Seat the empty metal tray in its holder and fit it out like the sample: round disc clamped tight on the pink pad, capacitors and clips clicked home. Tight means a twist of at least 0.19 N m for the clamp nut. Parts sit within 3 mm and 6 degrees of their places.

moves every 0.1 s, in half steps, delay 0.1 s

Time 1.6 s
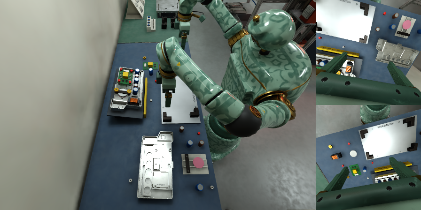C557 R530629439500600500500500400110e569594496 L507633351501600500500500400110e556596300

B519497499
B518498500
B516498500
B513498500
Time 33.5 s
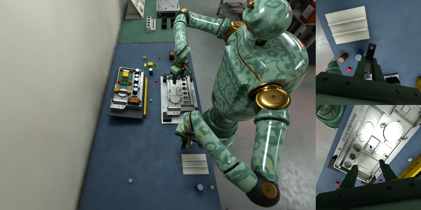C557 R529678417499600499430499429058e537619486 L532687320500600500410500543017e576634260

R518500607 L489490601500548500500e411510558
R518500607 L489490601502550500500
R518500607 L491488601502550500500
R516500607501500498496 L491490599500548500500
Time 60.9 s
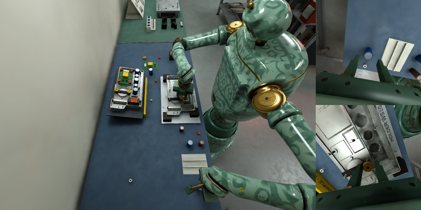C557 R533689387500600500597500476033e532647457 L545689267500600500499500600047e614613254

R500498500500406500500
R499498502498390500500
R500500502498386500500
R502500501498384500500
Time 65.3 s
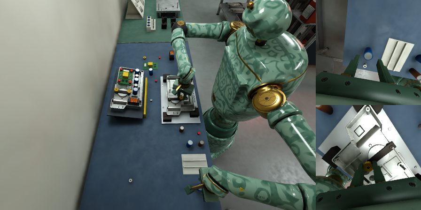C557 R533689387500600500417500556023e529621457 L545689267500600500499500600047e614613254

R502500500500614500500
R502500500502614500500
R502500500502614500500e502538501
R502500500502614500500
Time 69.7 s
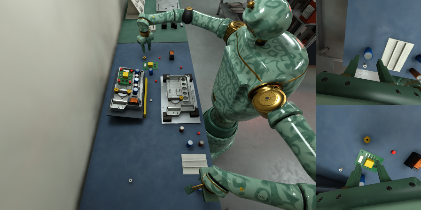C557 R475679492501600499577500564042e547624503 L545689267500600500499500600047e614613254

R470560557502484501500
R484582528
R494578510
R498558500
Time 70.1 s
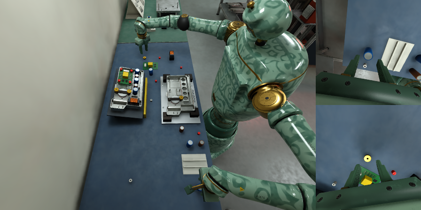C557 R470693503501600499570500571042e541630493 L545689267500600500499500600047e614613254

R499530496
hold
R500502498
hold
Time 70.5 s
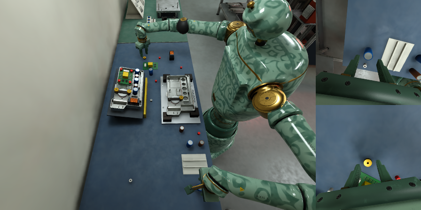C557 R470699503501600500570500571042e540634491 L545689267500600500499500600047e614613254

hold
R501514496
R502528493500500502500
R501528494
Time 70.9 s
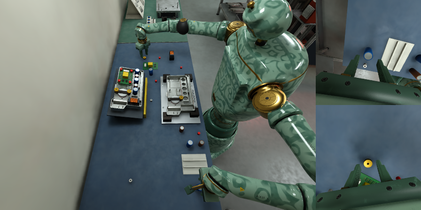C557 R470701503501600500570500571042e540635490 L545689267500600500499500600047e614613254

R501522498500500500494
R502516500
R500508500
R500504502
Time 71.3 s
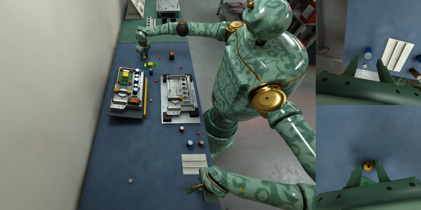C557 R470705502500600500570500571036e539638489 L545689267500600500499500600047e614613254

hold
hold
R500498500500500500478
hold
hold
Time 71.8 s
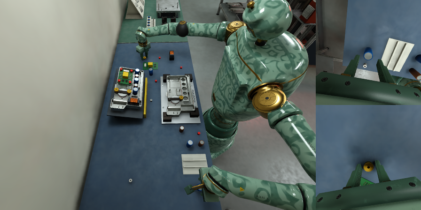C557 R470706502500600500570500571036e539638489 L545689267500600500499500600047e614613254

hold
R502494500
R503476497
R504456493
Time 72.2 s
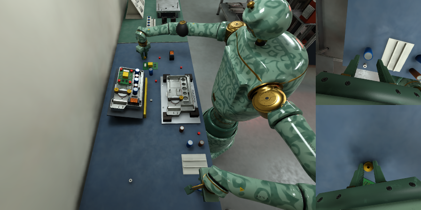C557 R470705502501600500570500571025e539638489 L545689267500600500499500600047e614613254

R512442472500494500500
R520440448498486500500
R531456425498480499500
R538474409498476499500
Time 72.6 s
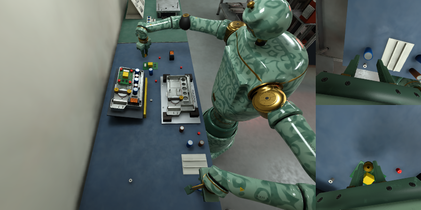C557 R473693494499600500565500576025e544631498 L545689267500600500499500600047e614613254

R540484402500474498500
R540486400498474499500
R540488400498474499500
R540486400498474499500
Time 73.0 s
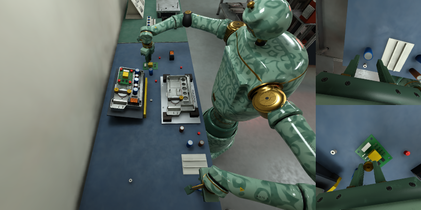C557 R481690473499600500549500587025e547629502 L545689267500600500499500600047e614613254

R540486400500474498500
R540486400500474498500
R540486400498474499500
R540486402498476499500
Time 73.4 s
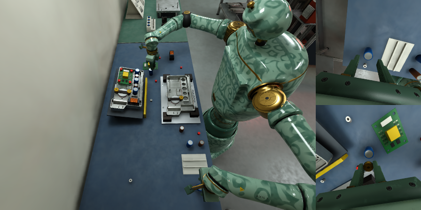C557 R489687451500600501531500595025e544628499 L545689267500600500499500600047e614613254

R540486402500474500500
R540486402500474500500
R540486402498474499500
R540486402498476499500
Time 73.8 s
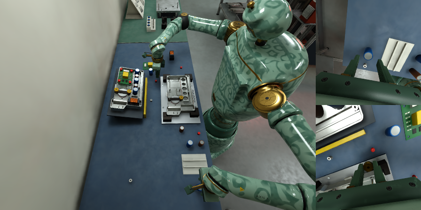C557 R498684430500600500512500599025e539626490 L545689267500600500499500600047e614613254

R540486402500476500500
R538486402500474500500
R538486402498474500500
R539486404498474500500
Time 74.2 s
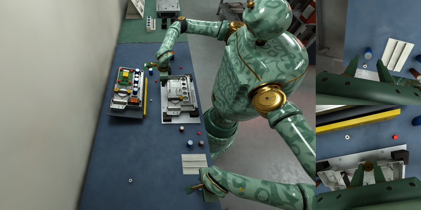C557 R506681408500600501493499600025e533625477 L545689267500600500499500600047e614613254

R538488409500474500500
R535492415500476500500e489504429
R525510442498484500500e495516452
R513528470
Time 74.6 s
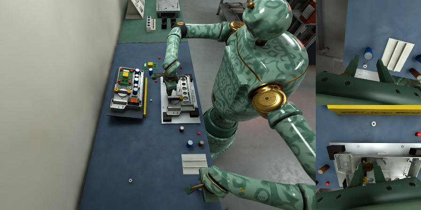C557 R514680389500600501475499597025e529624460 L545689267500600500499500600047e614613254

R504520491
R501506498
hold
hold
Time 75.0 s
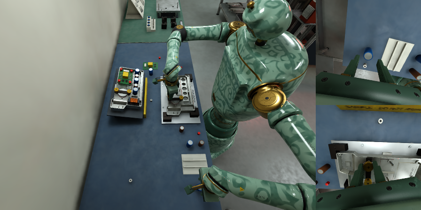C557 R515683386500600500474500596025e529627457 L545689267500600500499500600047e614613254

R500500502
R501502504
R501504504
R500508502
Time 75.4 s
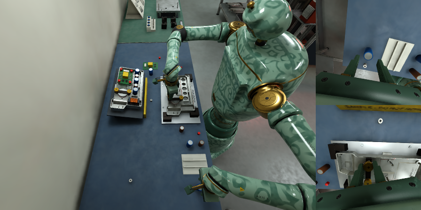C557 R515684387500600500474500596025e529627457 L545689267500600500499500600047e614613254

R500510500
R500510500
R500510502
R500510502
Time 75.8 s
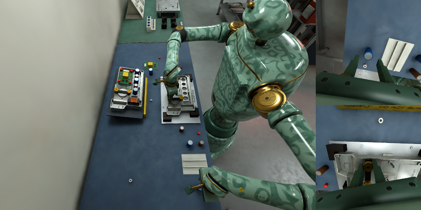C557 R515686387500600500474500596025e529628457 L545689267500600500499500600047e614613254

R502510500
hold
hold
R500502500500548500500
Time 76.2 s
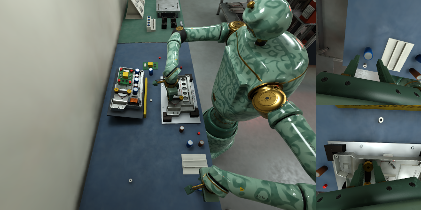C557 R515687387500600500474500597025e529629457 L545689267500600500499500600047e614613254

R500502500500598500500
R500502500500614500500
R500502500502614500500
R500502500502616500500
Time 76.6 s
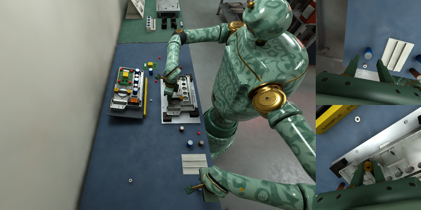C557 R515687387500600500541500591025e530633457 L545689267500600500499500600047e614613254

R500502500500616500500e505540497
R502502500500616498500
R502502500500616498500e505522497
R502502500500616498500
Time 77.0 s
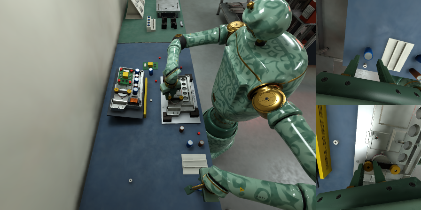C557 R514687387500600500596500527025e531640457 L545689267500600500499500600047e614613254

R502502500501608498500
R502502501501568498500
R502502500500524498500
hold
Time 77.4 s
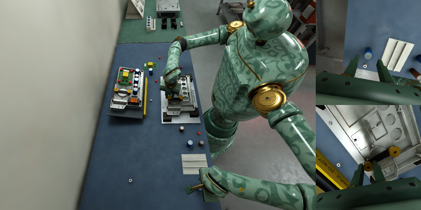C557 R514687387500600500594500465025e532644456 L545689267500600500499500600047e614613254

hold
R500498500500500500500
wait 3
R500500500500500500514
R500500500500500500508
hold
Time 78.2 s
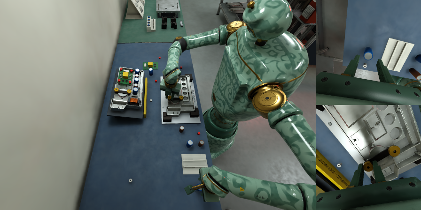C557 R514687387500600500594500465037e532644456 L545689267500600500499500600047e614613254

hold
R502498501500482500500
R502500501500438498500
R502502501498402499500
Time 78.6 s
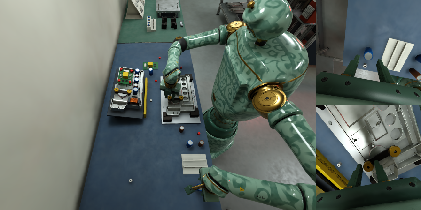C557 R514687387500600500595500470033e531644456 L545689267500600500499500600047e614613254

R500502500498390500500
R500500500498390500500
R500498502500390500500
R500498502500388500500
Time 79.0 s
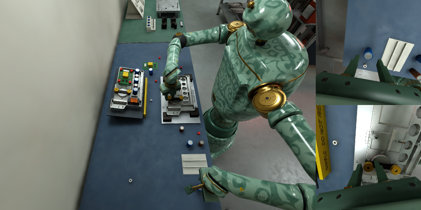C557 R514688387500600500588500547033e530637457 L545689267500600500499500600047e614613254

R502498500498388500500
R502498500498388500500
R500500502498390500500
R500498500498390500500
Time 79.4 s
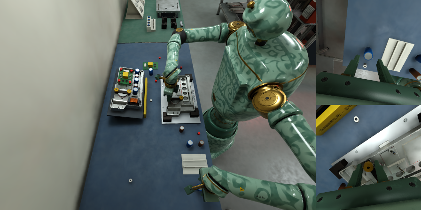C557 R515688387500600500523500597033e529630457 L545689267500600500499500600047e614613254

R500498500498390500500e500482498
R500498502500388500500
R500500502500388500500
R500500500498390500500
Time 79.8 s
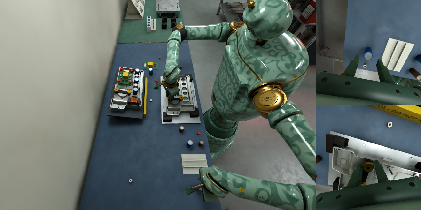C557 R514688387500600500442500581033e529625457 L545689267500600500499500600047e614613254

R500498500498390500500
R500498502500390500500
R500498500500388500500
R500498500498388500500
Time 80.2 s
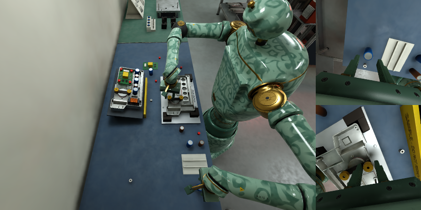C557 R515688387500600500401500510033e529620456 L545689267500600500499500600047e614613254

R502500501498388500500
R500498502500390500500
R500498500500388500500
R500498498500388500500e501490496
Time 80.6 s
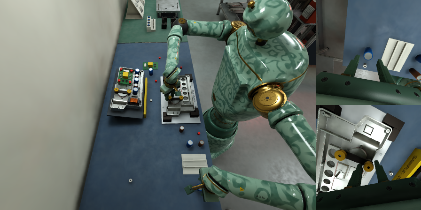C557 R515688387500600500420500440033e530616455 L545689267500600500499500600047e614613254

R502500501500390500500
R500500502500406500483
R500498500500450500500
hold
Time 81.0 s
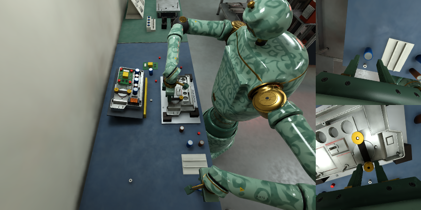C557 R515688387500600500498500400023e530613454 L545689267500600500499500600047e614613254

hold
R500498502500518500500
R500498502500562500490
R500500502500600500500
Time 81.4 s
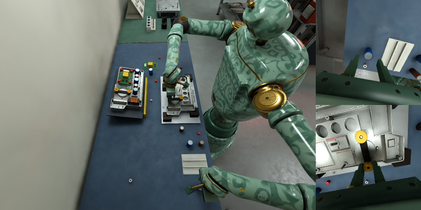C557 R515688387500600500499500400023e530613454 L545689267500600500499500600047e614613254

R500500502500614500500
R500500502500614498500
R500500502500614498500
R500500502502614500500e499520502
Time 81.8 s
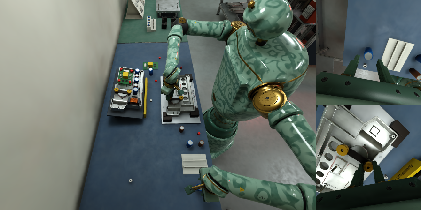C557 R515688387500600500434500424023e529616455 L545689267500600500499500600047e614613254

R500500500502614500500
R500500500501614498500
R500500500500614498500
R500500500500614500500
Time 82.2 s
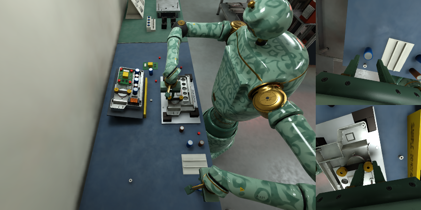C557 R515688387500600500401500512023e529620456 L545689267500600500499500600047e614613254

R500500500502614500500e499528504
R500500500500614500500
R500500500500614500500
R500500500501614498500
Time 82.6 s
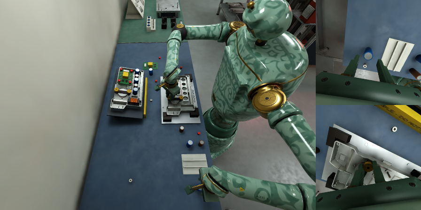C557 R515688387500600500437500578023e529626457 L545689267500600500499500600047e614613254

R500500500501614498500
R500500500502614500500
R500500500502614500500
R500500500502614500500e506536499
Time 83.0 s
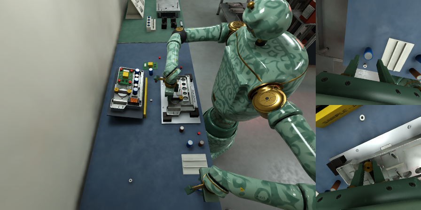C557 R515688387500600500529500596023e529631457 L545689267500600500499500600047e614613254

R500500502502614500500
R500500502502616500500
R502500501502614500500
R502500501502614500500
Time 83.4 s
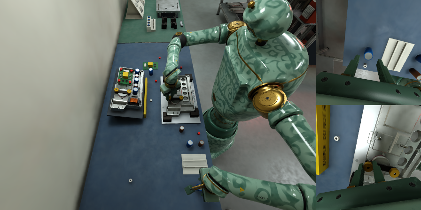C557 R514688387500600500592500538023e531638457 L545689267500600500499500600047e614613254

R502500501501614498500
R502498501500596498500
R502498501500552498500
hold
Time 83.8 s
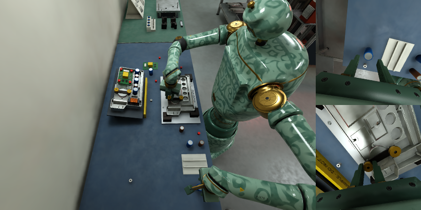C557 R514688387500600500591500459023e532644456 L545689267500600500499500600047e614613254

hold
R502498501500500500514
R502498501500500500510
R502500500500494498500
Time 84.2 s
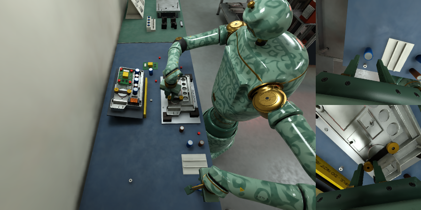C557 R514688387500600500588500453026e532645456 L545689267500600500499500600047e614613254

R502500500500458498500
R502500500500414500500
R500498500500392500500
R500498502500386500500
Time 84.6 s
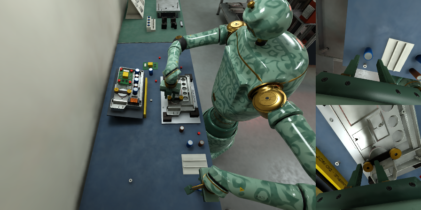C557 R515688387500600500599500483033e531642456 L545689267500600500499500600047e614613254

R500498502498386500500
R500498500498386499500
R500498500500386498500e496476501
R500498500498386500500
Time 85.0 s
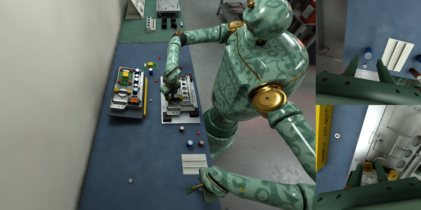C557 R514688387500600500576500564033e530635457 L545689267500600500499500600047e614613254

R500500500498386500500
R500500502498386500500
R502498500498386500500
R502498500498386500500
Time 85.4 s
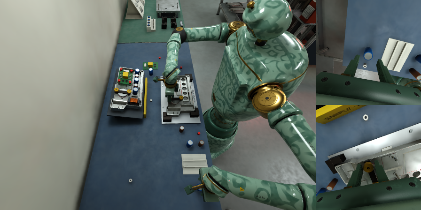C557 R514688387500600500500500600033e529629457 L545689267500600500499500600047e614613254

R500498500498386500500
R500498502498386500500
R500498502500386500500
R500498500500386500500
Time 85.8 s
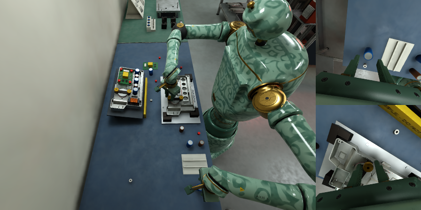C557 R514688387500600500431500572033e529623457 L545689267500600500499500600047e614613254

R500498500498386500500
R500500500498386500500
R500500502498386500500
R500498500500386500500e501488498
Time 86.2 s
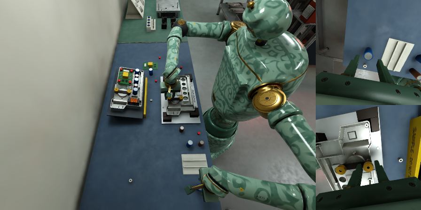C557 R514688387500600500402500482033e529618455 L545689267500600500499500600047e614613254

R502498500500386500500
R502498500500386500500
R500498502498386500500
R500500502500388498483
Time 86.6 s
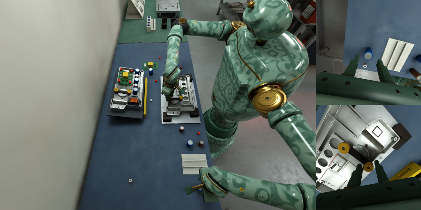C557 R515688387500600500450500413033e530615455 L545689267500600500499500600047e614613254

R500500500500424500500
R500500502500472500500
hold
R500500502500504500500
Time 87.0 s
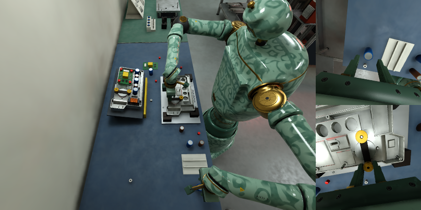C557 R515688387500600500504500400025e530613454 L545689267500600500499500600047e614613254

R500500502500540500500
R500500502500586500500
R500500502502608500500
R500500502502614500500
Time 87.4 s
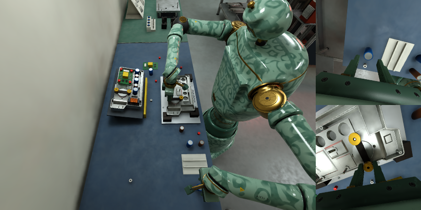C557 R515688387500600500472500404025e530614454 L545689267500600500499500600047e614613254

R500500502502614500500e498524509
R500500502502614500500
R500500502502616500500
R500500500502616500500
